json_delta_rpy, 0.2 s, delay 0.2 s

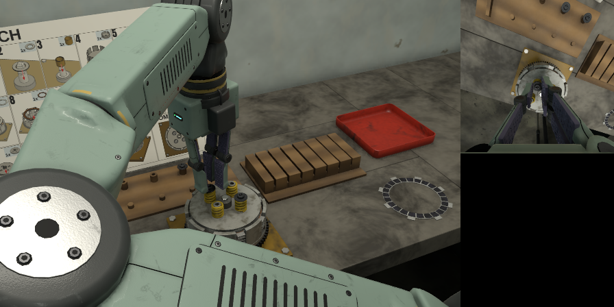R 657 44 119, 0 0 -100, 20 -98 0, 15. Base. Camera 167 286 538, 71 -41 -57, -51 -86 -3

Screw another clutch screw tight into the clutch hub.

{"arm": {"rotation": {"roll": 0.0, "pitch": 0.0, "yaw": 22.5}}}
